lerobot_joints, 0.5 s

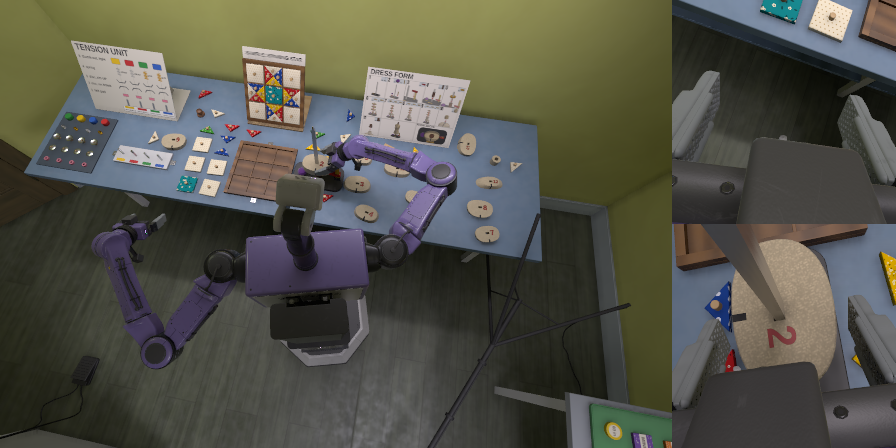R joints 100 47 65 102 -47 -37 -32, 542 -62 133, 19 68 -71, 96 -26 0, 94. L joints 105 146 92 127 -53 -77 -5, 295 559 247, 71 -6 -71, -9 -100 0, 94. Torso joints 745. Base. Camera -198 -67 1331, 36 -2 -93, -8 -100 -1
{"right_j1.pos": 100.1, "right_j2.pos": 46.8, "right_j3.pos": 64.9, "right_j4.pos": 101.7, "right_j5.pos": -47.2, "right_j6.pos": -37.2, "right_j7.pos": -32.2, "right_grip.pos": 100, "left_j1.pos": 105.0, "left_j2.pos": 145.6, "left_j3.pos": 92.4, "left_j4.pos": 126.6, "left_j5.pos": -52.8, "left_j6.pos": -76.6, "left_j7.pos": -4.8, "left_grip.pos": 100, "t1.pos": 745.1, "forward.pos": 0.0, "left.pos": 0.0, "turn_left.pos": 0.0}

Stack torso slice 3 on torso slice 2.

{"right_j1.pos": 106.9, "right_j2.pos": 58.4, "right_j3.pos": 63.9, "right_j4.pos": 107.6, "right_j5.pos": -43.7, "right_j6.pos": -48.4, "right_j7.pos": -31.6, "right_grip.pos": 100, "left_j1.pos": 105.0, "left_j2.pos": 145.7, "left_j3.pos": 92.4, "left_j4.pos": 126.7, "left_j5.pos": -52.8, "left_j6.pos": -76.7, "left_j7.pos": -4.7, "left_grip.pos": 100, "t1.pos": 745.0, "forward.pos": 0.0, "left.pos": 0.0, "turn_left.pos": 0.0}
